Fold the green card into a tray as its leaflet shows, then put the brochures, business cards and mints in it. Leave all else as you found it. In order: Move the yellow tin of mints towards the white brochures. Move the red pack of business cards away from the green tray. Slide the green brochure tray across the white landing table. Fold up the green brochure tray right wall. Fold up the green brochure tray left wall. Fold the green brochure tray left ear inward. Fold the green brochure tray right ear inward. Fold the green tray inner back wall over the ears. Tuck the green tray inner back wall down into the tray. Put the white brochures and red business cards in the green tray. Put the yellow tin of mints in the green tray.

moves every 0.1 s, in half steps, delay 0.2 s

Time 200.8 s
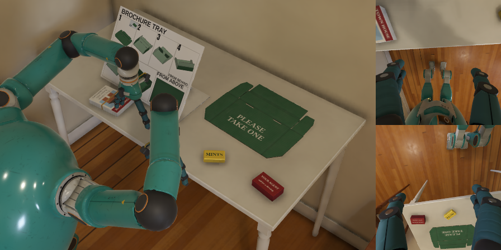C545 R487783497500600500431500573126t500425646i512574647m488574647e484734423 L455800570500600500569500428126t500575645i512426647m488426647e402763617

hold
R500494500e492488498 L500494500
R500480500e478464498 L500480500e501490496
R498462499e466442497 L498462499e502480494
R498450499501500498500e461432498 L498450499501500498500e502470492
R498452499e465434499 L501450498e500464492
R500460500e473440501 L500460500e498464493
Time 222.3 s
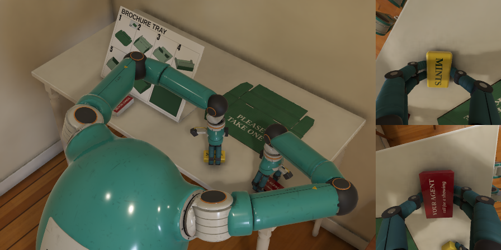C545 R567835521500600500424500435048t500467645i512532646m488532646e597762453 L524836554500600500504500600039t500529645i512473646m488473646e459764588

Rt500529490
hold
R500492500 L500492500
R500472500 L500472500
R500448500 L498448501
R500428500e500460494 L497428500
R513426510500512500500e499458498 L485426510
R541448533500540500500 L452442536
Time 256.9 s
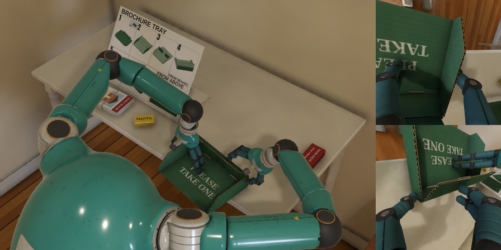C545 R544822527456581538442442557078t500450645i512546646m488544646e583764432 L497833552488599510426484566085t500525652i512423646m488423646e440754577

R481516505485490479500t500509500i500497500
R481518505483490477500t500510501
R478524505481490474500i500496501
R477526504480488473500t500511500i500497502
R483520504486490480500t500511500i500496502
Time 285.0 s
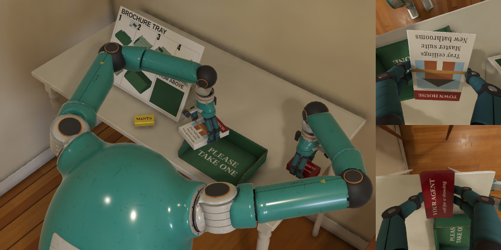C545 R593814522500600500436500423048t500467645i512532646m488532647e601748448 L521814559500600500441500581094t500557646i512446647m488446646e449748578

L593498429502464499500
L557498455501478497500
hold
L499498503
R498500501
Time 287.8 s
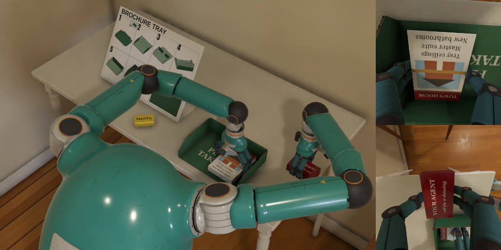C545 R593814522500600500436500424048t500467645i512532646m488532647e601748448 L539832545500600500424500564097t500559646i512445647m488445647e469758567

R452498528 L459436529500514500500t500503500i500496500m500495500e458460527
R410498556 L420462557500526500500t500501500i500497500e417468549
R387498571 L399478573498532501500
R382500572e478508601 L398482574498534501500
R385500568e469504604 L400492571501536502500t500499500
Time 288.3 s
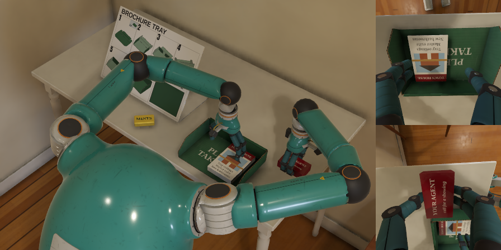C545 R580814530500600500436500424048t500467645i512532646m488532647e600750461 L527816553501600501433500574105t500563646i512440647m488440647e453749576

R388500566 L399498569501536502500
R390498565 L398498572499534503500
R392494566 L398496574498534501500e390494511
R392496566 L399496576500534500500e394488502
R392500566 L401498577501534502500
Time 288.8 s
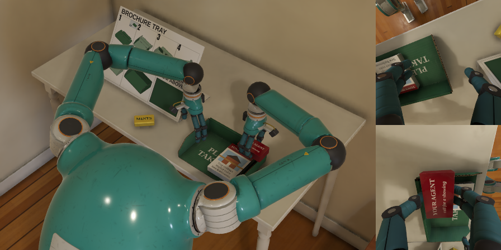C545 R549814548500600500436500424048t500468645i512532646m488532647e588752488 L500814573500600500460500592105t500562646i512440647m488439647e423748583

R390500565e419504587 L402500574501534502500
R397500561e417500576 L398504572500534500500
R433500537e446500546 L397502570500534500500
R477500511e484500512 L406502565501532502500
L442500539501520502500
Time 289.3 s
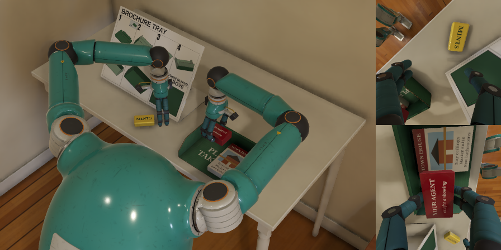C545 R521814565500600500436500424048t500467645i512532646m488532647e569753509 L472814593501600500491500600105t500562646i512440647m488439647e396747579

hold
hold
hold
L500500500
hold
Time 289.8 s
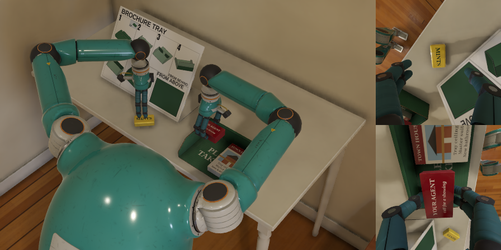C545 R520814565500600500435500424048t500467645i512532646m488532647e569753509 L462814600500600500503500600105t500562646i512440647m488439647e391747577

R500512500 L498516501500494500500t500492500i500507500m500508500
R500536500 L494544501500482500500t500488500i500511500m500512500
R500562500 L493572500500480500500i500511500m500512500
R499582503 L497588499t500493500i500511500m500512500
R500576500 L500578500t500496500i500511500m500512500
R502550499 L498550501t500496500i500510500m500505500
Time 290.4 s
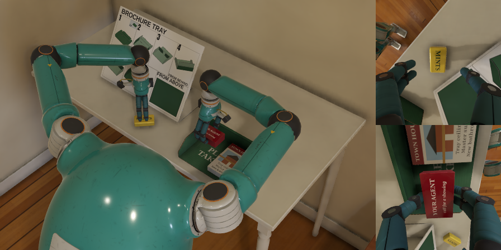C545 R520824565500600500435500424048t500467645i512532646m488532647e568760509 L461826600500600500493500600083t500551646i512450647m488451647e391752578

R500522500e500506500 L497524499t500494500i500504500m500505500
R500508500 Lt500492500i500503500m500503500e500498500
L500502500500498500500t500500499i500503500
Lt500490499i500512499m500512499
Lt500479497i500519497m500519497
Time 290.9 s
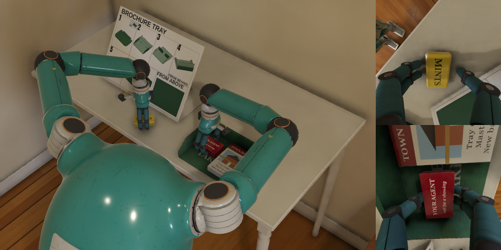C545 R520834565500600500436500424048t500467645i512532646m488532647e568763510 L460835600500600500492500600065t500543646i512460647m488460647e392755579

Rt500515496i500488497m500487497 Lt500493500i500505500m500505500
Rt500500499i500499500m500499500 Lt500493501i500507501m500507501
Rt500499500i500501500m500501500 Lt500495500i500503500m500503500
R500500500t500498500i500503500m500503500 Lt500483496i500513497m500512497
Rt500498500i500504500m500504500 Lt500473490i500520493m500519493
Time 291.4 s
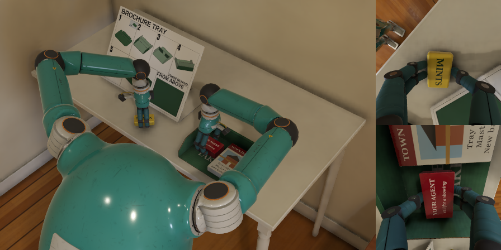C545 R520834565500600500436500424050t500465645i512533647m488533647e568763510 L460835600500600500492500600042t500532645i512472647m488472647e392755579

Rt500497500 Lt500472489i500521493m500521493
Lt500471489i500523492m500522493
hold
Ri500501500m500501500
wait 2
R500478500 L499478498
R500454500 L499454498
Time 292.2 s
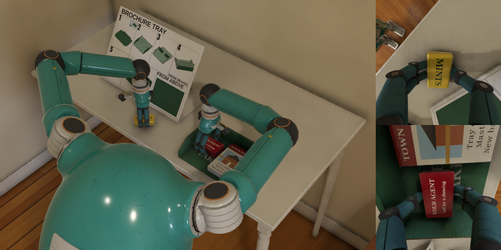C545 R520834565500600500436500424058t500462645i512537647m488537647e568763510 L460835600500600500492500600039t500529645i512474646m488473646e392755579

R500428500 L497432499
R509420495 L503424494500504500500
R546436471 L542434468500518500500e522476506
R584464446e571472435 L581456441498534501500e560486518
R609482436e580480418 L605470429498540501500e583494523
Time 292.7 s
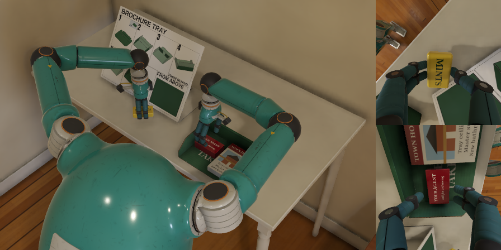C545 R521818565500600500436501423058t500462645i512537646m488537647e573755506 L461820599500600501494499600039t500529645i512474646m488473646e392749578

R611486437e574486412 L606476428500540500500e593498520
R609494436e566492408 L599488421500542500500e594504517
R610496435e559492403 L594496412500542500500e597506510
R612498434498500501500e549492402 L588502404500540500500e595504504
R603498439e538490408 L581502401499540498500
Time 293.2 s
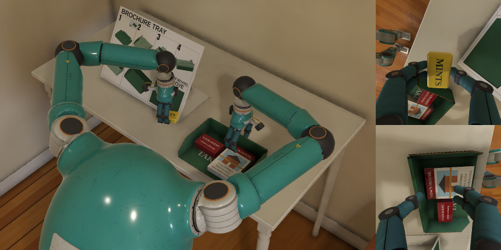C545 R550814548500600501436501424058t500462645i512537646m488537647e592751482 L488814578500600500532500595039t500529645i512474646m488473646e417749583

R564500462 L571502396499542498500
R521500488 L558500398500538500500
L532500437500524500500
L510500478
hold
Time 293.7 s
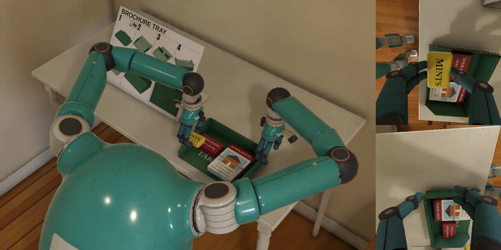C545 R568813537499600500436500424058t500462645i512537646m488537647e597750469 L507815552500600500563500577039t500529645i512474646m488473646e440750581

hold
L500526504
L500556504
L498580504
L498584504e503542501
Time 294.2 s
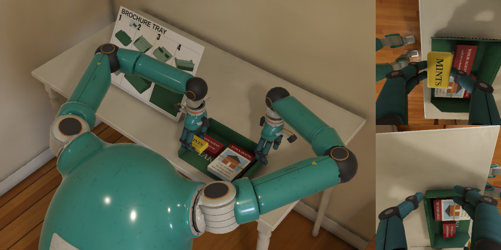C545 R568813537500600500436500424058t500462645i512537646m488537647e597750469 L508818551500600500564500576039t500529645i512474646m488473646e440753581

L498564501
L500534500
L500514500
hold
hold
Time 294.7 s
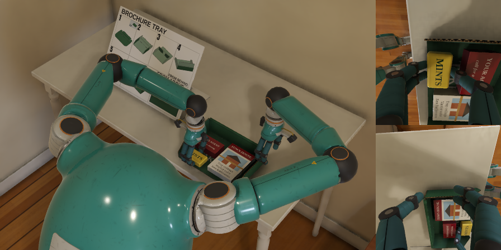C545 R568813537500600500436500424058t500462645i512537646m488537647e597750469 L508835552500600500564500577039t500529645i512474646m488473646e440761581

L500498500500502500500
hold
hold
R534484464 Lt500478493i500518495m500517495
R562470431 L501496502t500492498i500506499m500506499
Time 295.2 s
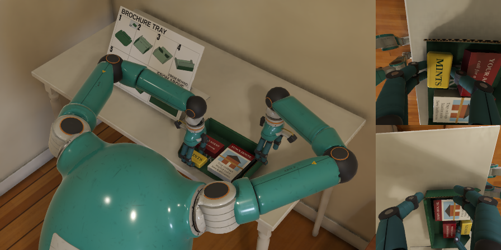C545 R568813537500600500436500424058t500462645i512537646m488537647e597750469 L508834552500600500565500576039t500529645i512474646m488473646e440761581

R548476444500500500500 L502476499t500501500i500499500m500499500
L500454500t500502500i500498500m500498500
L501432502t500503500i500497500m500497500
L498420508
L476428535i500497500m500497500
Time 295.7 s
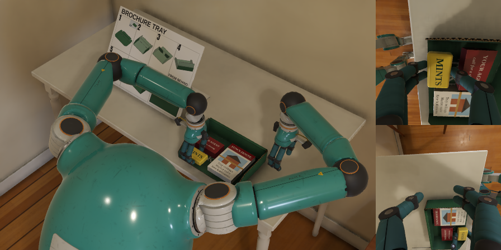C545 R576809528500600500436500423058t500462645i512537646m488537647e600747457 L508828552500600500565500576044t500532645i512471647m488471646e440756581

L450444569i500497500e425466511
L436456589m500498500e413472510
L434464590e414478504
L430478586m500499500e414486500
L429492577e419494497
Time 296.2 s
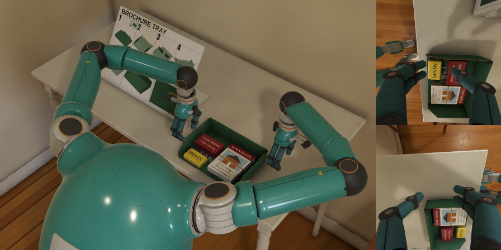C545 R576809528500600500436500423058t500462645i512537646m488537647e600747457 L497811567501600500565500576048t500533645i512468647m488468646e422748583

L453502546
hold
L500500500
hold
hold
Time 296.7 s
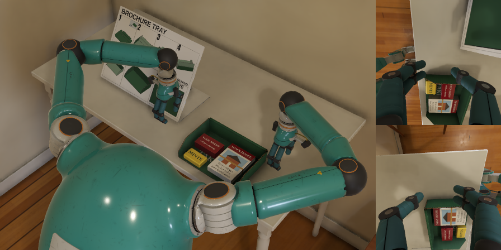C545 R576809528500600500436500423058t500462645i512537646m488537647e600747457 L485809580500600500565500576049t500533645i512468647m488467646e411747582

R500500500
hold
hold
hold
hold
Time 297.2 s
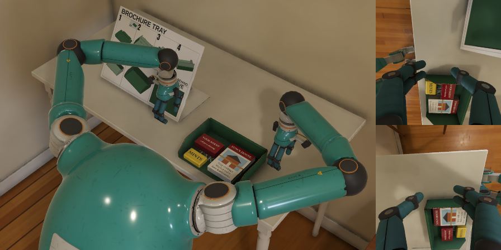C545 R576809528500600500436500423058t500462645i512537646m488537647e600747457 L485809580500600500565500576049t500533645i512468647m488467646e411747582

hold
hold
hold
hold
hold
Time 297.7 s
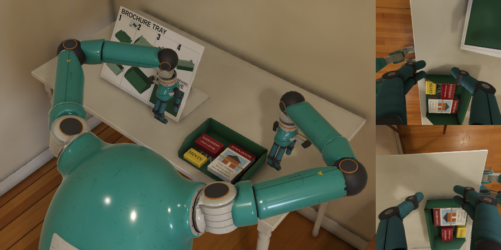C545 R576809528500600500436500423058t500462645i512537646m488537647e600747457 L485809580500600500565500576049t500533645i512468647m488467646e411747582

done
